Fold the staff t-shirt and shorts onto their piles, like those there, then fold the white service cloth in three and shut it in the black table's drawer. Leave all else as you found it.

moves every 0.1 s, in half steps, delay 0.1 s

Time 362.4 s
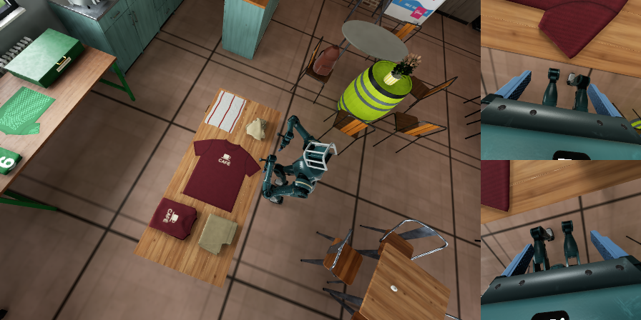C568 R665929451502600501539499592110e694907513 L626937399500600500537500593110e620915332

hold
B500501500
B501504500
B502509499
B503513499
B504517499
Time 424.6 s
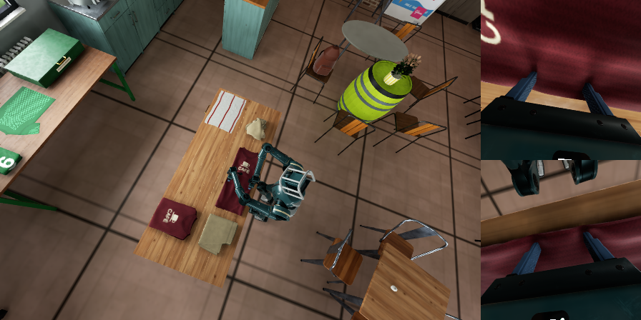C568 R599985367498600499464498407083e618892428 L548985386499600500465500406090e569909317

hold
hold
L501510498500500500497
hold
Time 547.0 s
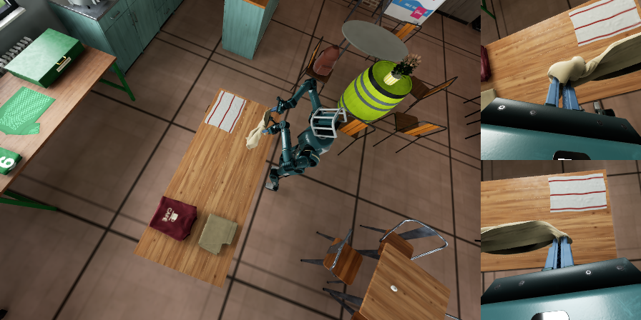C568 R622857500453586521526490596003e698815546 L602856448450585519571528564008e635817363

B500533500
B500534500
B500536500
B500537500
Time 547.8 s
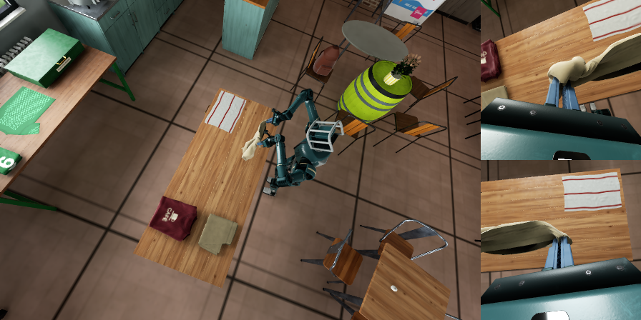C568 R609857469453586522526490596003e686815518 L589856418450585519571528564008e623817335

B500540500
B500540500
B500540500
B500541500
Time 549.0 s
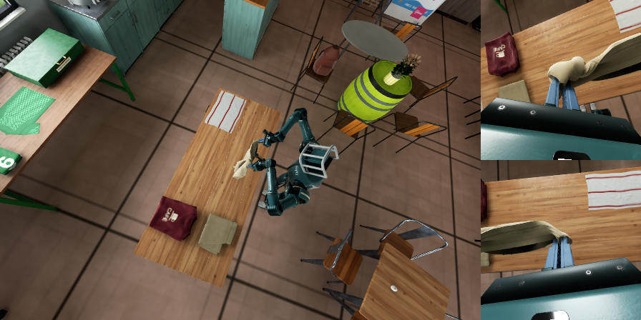C568 R590857422453586522526490596003e667815470 L570856370450585519572528564008e604817287

B500534500
B500532500
B500531500
B500529500
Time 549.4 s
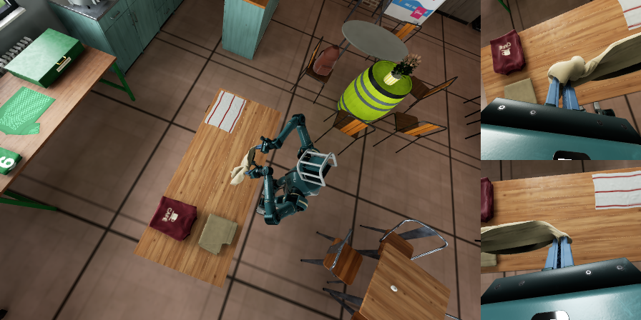C568 R584857408453586522526490596003e661815456 L564856357450585519572528564008e598817273

B500528500
B500526500
B500524500
B500522500
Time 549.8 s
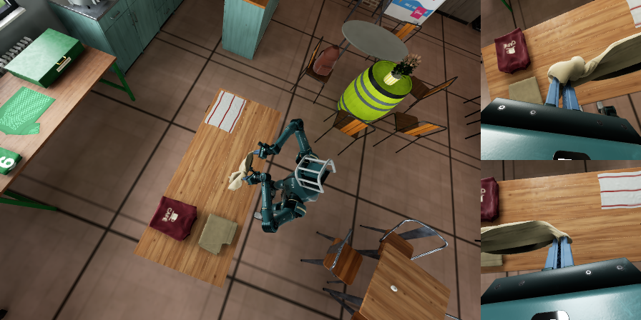C568 R580857397453586522526490596003e657815445 L559856346450585519572528564008e593817262

B500520500
B500518500
B500516500
B500513500
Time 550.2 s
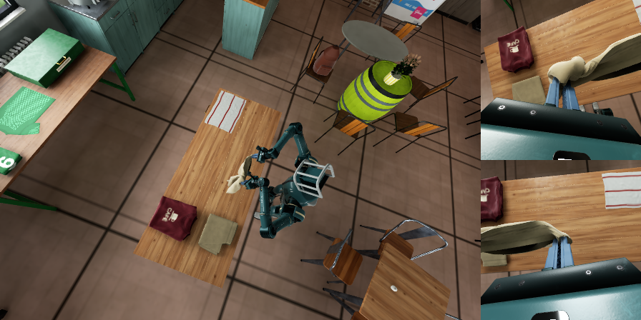C568 R577857390453586522526490596003e653815437 L556856338450585519571528564008e590817254

B500511500
B500509500
B500507499
B500504500
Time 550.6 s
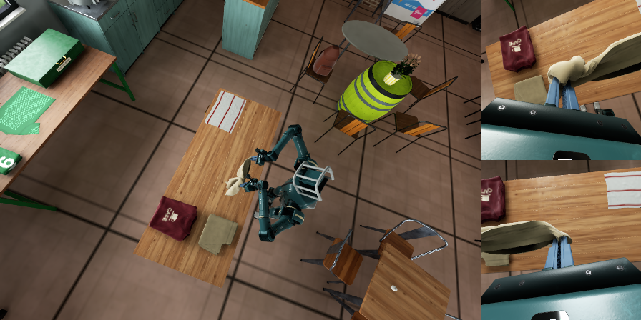C568 R575857385453586522526490596003e651815432 L554856334450585519572528564008e588817249

hold
hold
hold
hold
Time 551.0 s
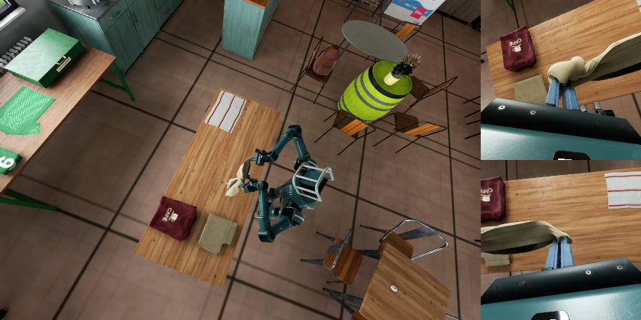C568 R575857385453586522526490596003e651815431 L554856333450585519571528564008e588817248

hold
R500500500
hold
hold
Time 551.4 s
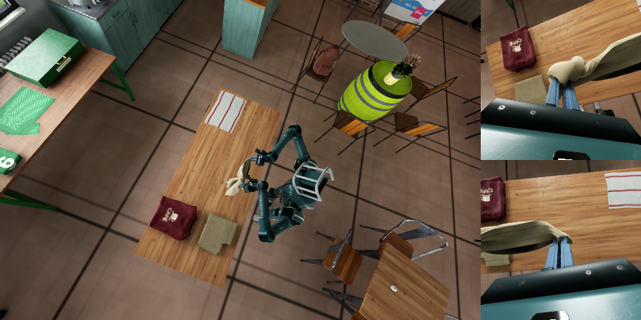C568 R575857385453586522526490596003e651815431 L554856333450585519571528564008e588817248

hold
hold
hold
hold
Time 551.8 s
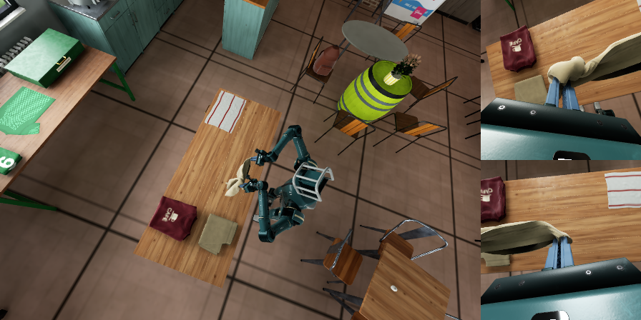C568 R575857385453585522526490596003e651815431 L554856333450585519571528564008e588817248

hold
hold
hold
hold
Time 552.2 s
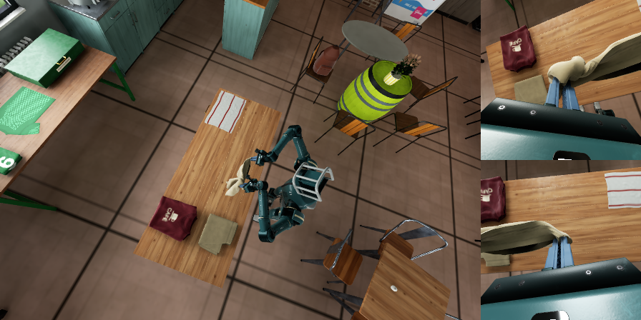C568 R575857385453586522526490596003e651815431 L554856333450585519571528564008e588817248

hold
hold
hold
hold
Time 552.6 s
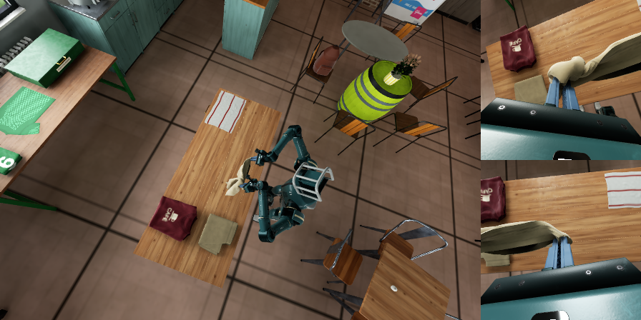C568 R575857385453586522526490596003e651815431 L554856333450585519571528564008e588817248

hold
hold
B501496500
B503490500
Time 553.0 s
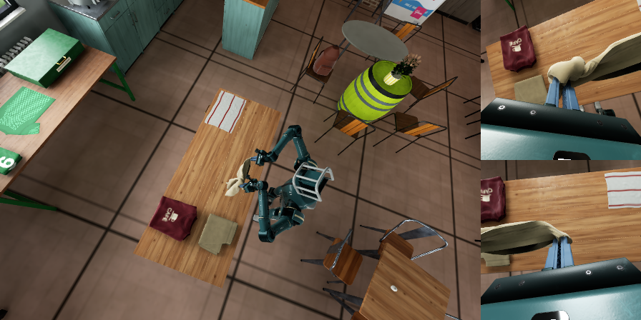C568 R575857385453586522526490596003e651815431 L554856333450585519571528564008e588817248

B505483500
R501500506 B506477500
B507472500
B509468500
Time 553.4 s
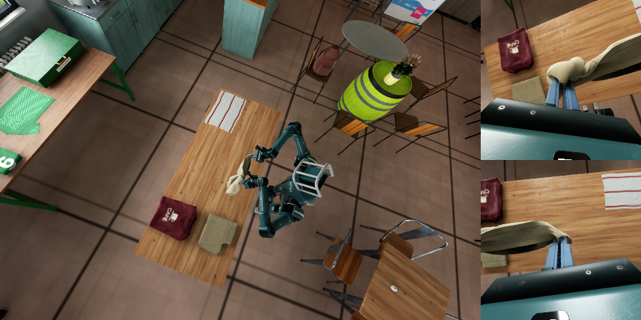C568 R576857393453586522526490596003e652815438 L555856341450585519571528564008e589817255

B510466501
B509466501
B508468500
B508471500
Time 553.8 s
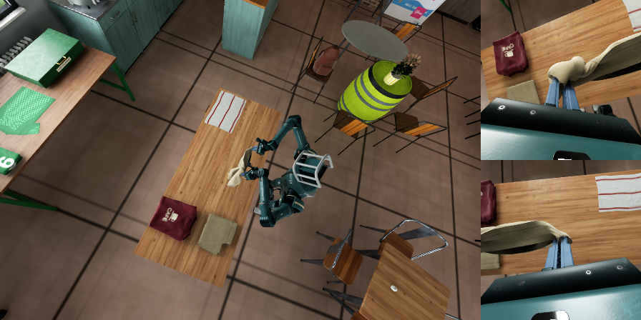C568 R577857408453586522526490596003e653815453 L557856357450585518571528564008e591817270

B507476500
B505482500
B503488500
hold
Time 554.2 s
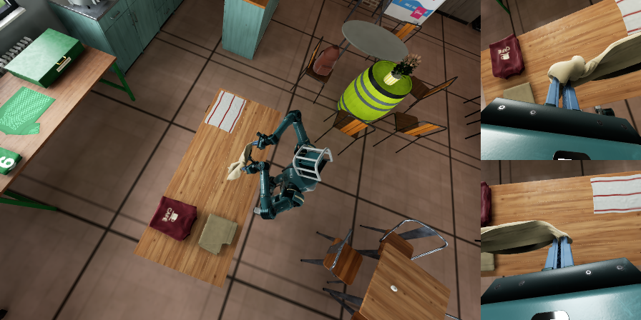C568 R579857418453586521526490596003e655815464 L558856366450585518571528564008e592817281

hold
hold
hold
hold
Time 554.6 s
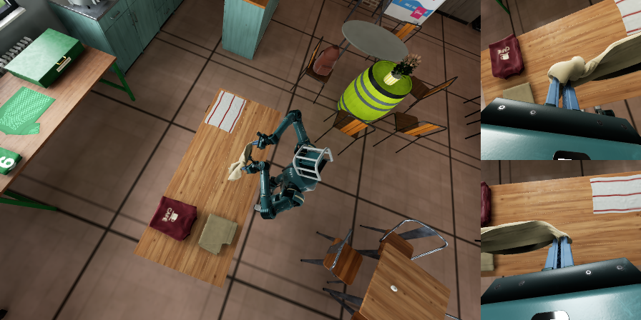C568 R579857418453585522526490596003e655815465 L558856367450585519571528564008e592817282

hold
hold
hold
R500500500
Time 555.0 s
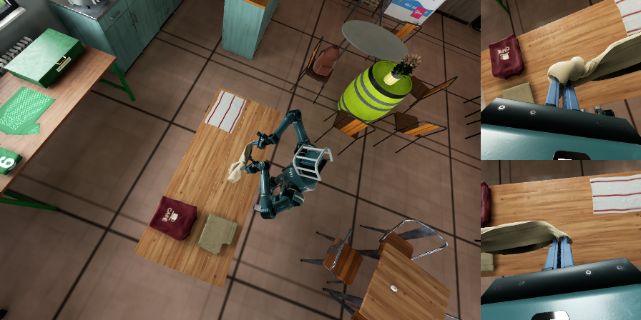C568 R579857418453585522526490596003e655815465 L559856367450585519571528564008e592817282

hold
hold
hold
hold
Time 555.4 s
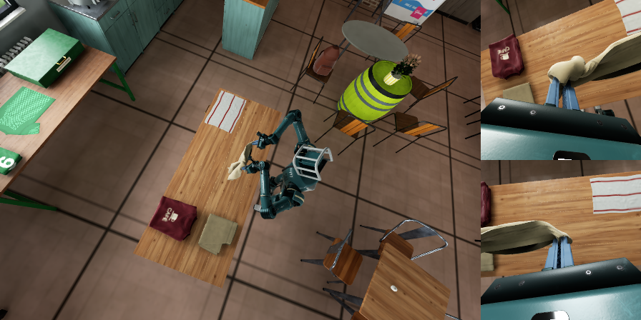C568 R579857418453585522526490596003e655815465 L559856367450585519571528564008e592817282

hold
hold
hold
hold
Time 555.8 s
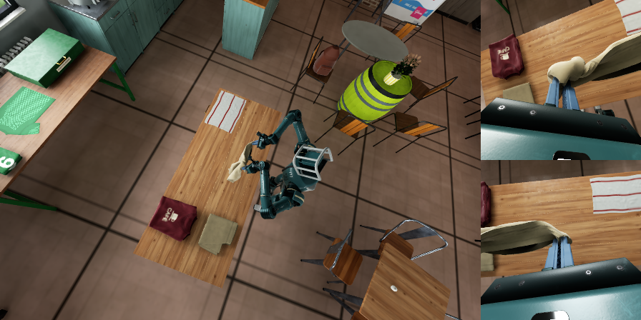C568 R579857418453586522526490596003e655815465 L559856367450585519571528564008e592817282

hold
hold
hold
hold
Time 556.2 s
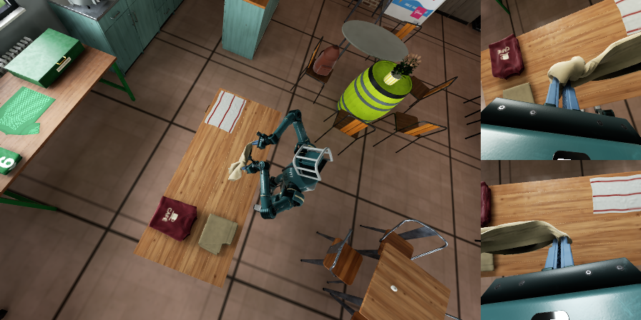C568 R579857418453586522526490596003e655815465 L559856367450585519571528564008e592817282

hold
hold
hold
hold
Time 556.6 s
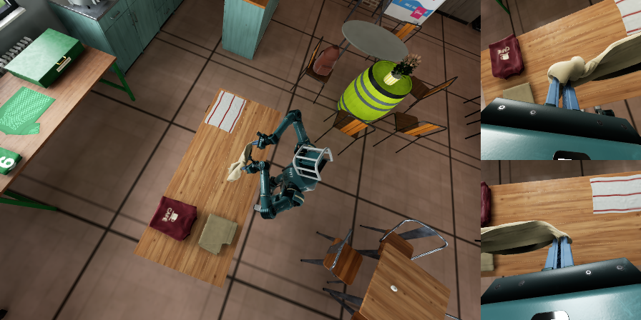C568 R579857418453586522526490596003e655815465 L559856367450585519571528564008e592817282

hold
hold
hold
hold
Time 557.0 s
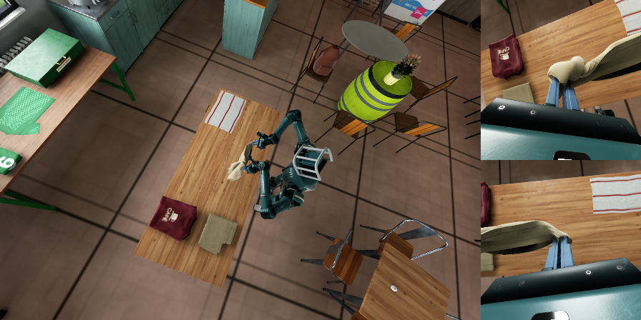C568 R579857418453586522526490596003e655815465 L559856367450585519571528564008e592817282

hold
hold
hold
hold
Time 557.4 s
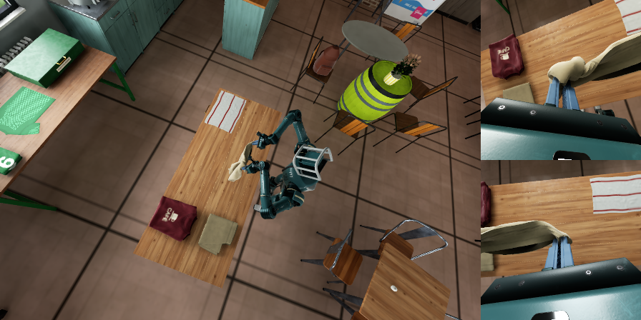C568 R579857418453586522526490596003e655815465 L559856367450585519571528564008e592817282

R495496508502500501500 L493496507501500503500
R486490515501500503500 L484492514
R478488524501500506500 L476488523502500504500
R470486528503500507500 L469486530503500507500
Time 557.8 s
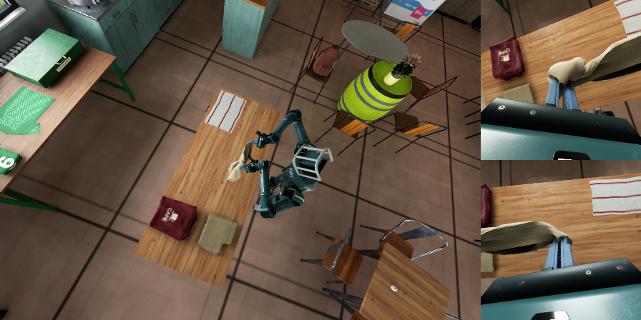C568 R577855420452585522526490596003e655816465 L556855369450584519571528565008e592817284

R463482536503500507500 L460484536502500508500
R456480543505500508500 L453482541504500509500
R451482547504500509500 L449482546505500510500e491494540
R451484547504500509500 L448484548505502510500e492496542
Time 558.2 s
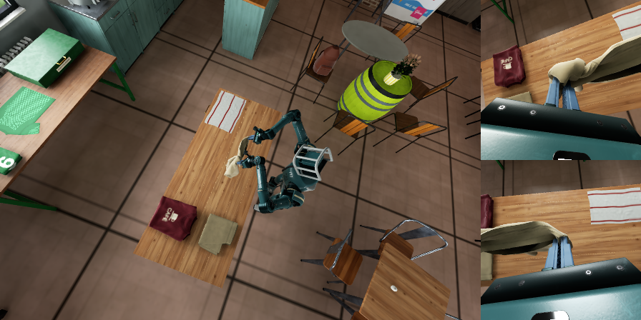C568 R568852429447582523526489596003e654817466 L547851377445581521569530566008e589816291

R451486547505500510500 L448484545504500509500e491500544
R450488544505500510500 L448488545504500509500e490504546
R450488544504500509500 L447492547505500510500e490504546
R449492546504500509500 L446494544505500510500e490508546
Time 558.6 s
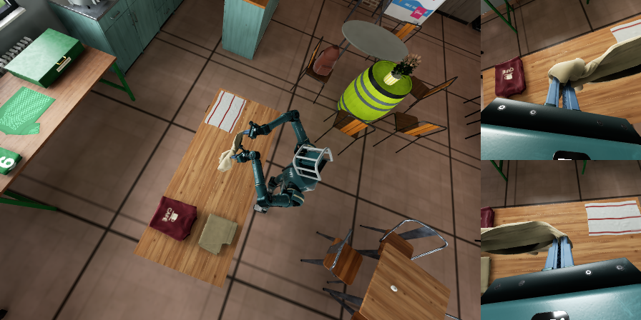C568 R557849439442577525526488596003e653820467 L536849387441577524568532566008e587816301

R449496546505500508500 L448496545504500509500e490510548
R449500546505502508500 L448498545504500509500e493510552
R449500546504502509500 L448500545504500509500
R450502544504500509500 L448502545502500508500
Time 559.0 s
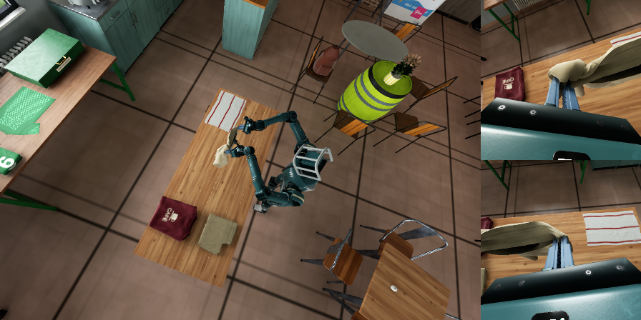C568 R546849449438574527527488595003e649822466 L525848397436573526566534567008e585818312

R449502546505500508500 L448502545502500508500
R449504546503500507500 L449504543504500509500
R456506539503500507500 L453506537
R463506531503500507500 L462506530503500507500
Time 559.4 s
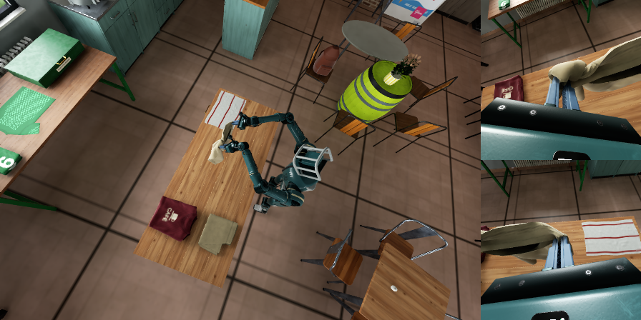C568 R536849457435570528528487595003e644827464 L515849406433570527565536568008e584823324

R473504523 L472504522
R480504516501502503500 L479504515501500506500
R490508508 L488508507
R498518503 L496516502499500502500
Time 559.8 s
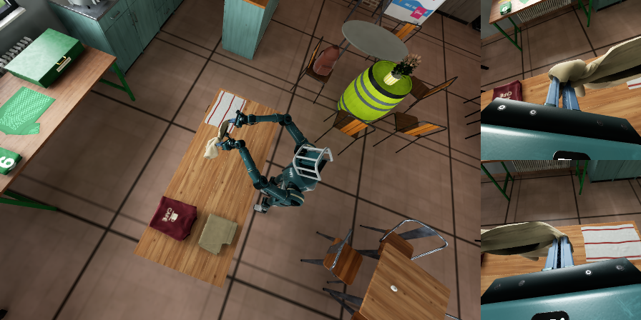C568 R530851463433568529528487595003e640830462 L509851412432567528564536568008e584827332

R502528501501500498500 L500526500498500499500
R503538499499500497500 L501538498499500497500e494506494
R503548499498500496500 L502548497498500496500e494508491
R506556499499500494500 L503552495498500496500e491512492
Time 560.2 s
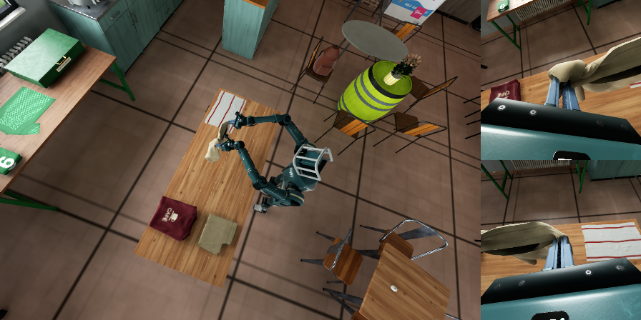C568 R530858463434569529528487595003e640832464 L508858412432568528564536568008e583829332

R508556498499500494500 L508554495498500496500
R511552498498500496500 L510552495498500496500
R515550495498500496500 L514550492498498496500
R519548493499502494500 L517548492498500496500
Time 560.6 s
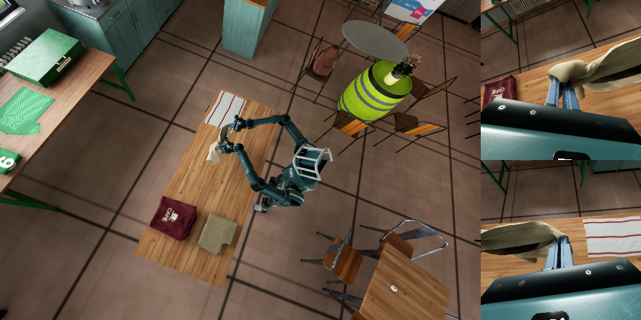C568 R531870462436572527527488595003e641836466 L510870411435571526565535567008e581832330

R524546492499502494500 L522548488498500496500
R529548488499500494500e514506516 L526546486499500494500
R532546487498500496500e517502518 L533546485498500496500e496498481
R536544488498500496500 L536544485498500496500e497496482
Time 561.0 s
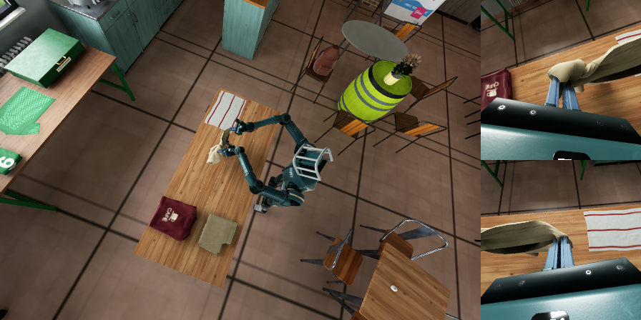C568 R537881460439575527527488596003e643838470 L515880409438574526567533567008e579835326

R540544485498500496500 L538542484498500496500
R537542486499500494500 L536540485498500496500
R524524492 L523524491
R509508496
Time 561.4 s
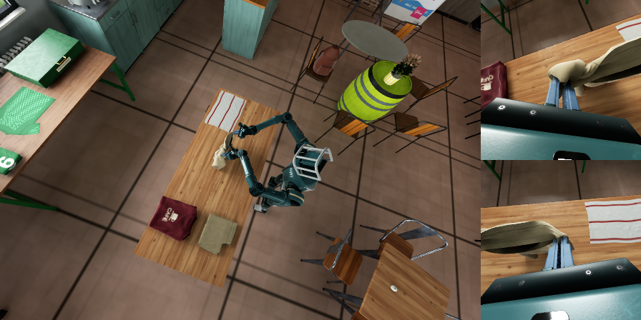C568 R544890457441577525526488596003e647840474 L523890406440576524568532566008e578834322

L501498498
hold
R503500499 L501500498
R516514494 L516516494498500499500
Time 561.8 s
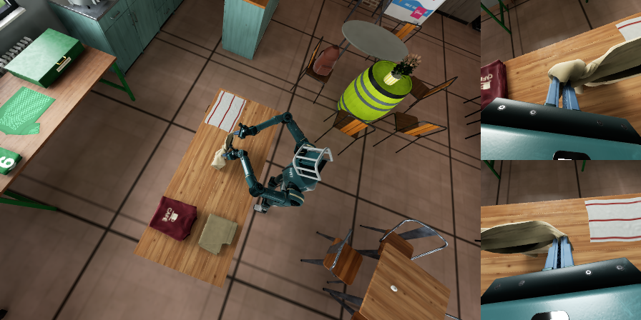C568 R545890457441577525526488596003e647840474 L523890406440576524568532566008e578835321

R534532488499502497500 L535534486498500496500
R543544485499502494500 L544544483
R544544483499500494500 L543544480498500496500e498500485
R542544482498500496500 L543544480499500494500e498502489
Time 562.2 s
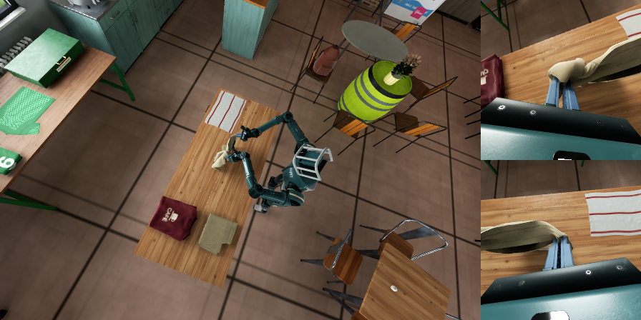C568 R552898454443578525527488596003e649841476 L531897403441578524568532566008e577835319

R542544482498500496500 L542542482499500494500e498504489
R541546484499500494500 L541544484498500496500
R540546485499500494500 L538544484498500496500
R537546486499500494500 L538546484496500495500
